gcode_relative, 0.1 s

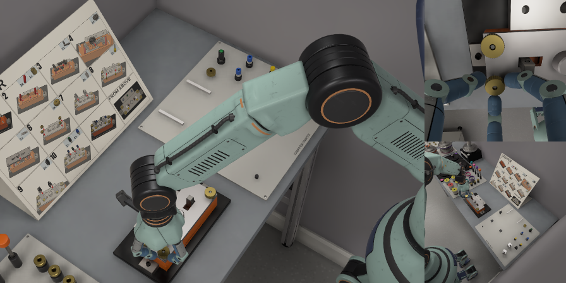R 408 337 76, 0 0 -100, -54 -84 0, 27, tips 0 -22 147, 18 11 146, -19 10 147. Base. Camera 47 704 1153, 32 -49 -81, -83 -56 0

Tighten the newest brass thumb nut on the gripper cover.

G91 G1 X-0.1 Y-0.1 Z1.4 A0.0 B0.0 C9.3 S27.9
M100 (index) 1.6 -0.1 -0.1
M100 (middle) 0.0 1.1 0.1
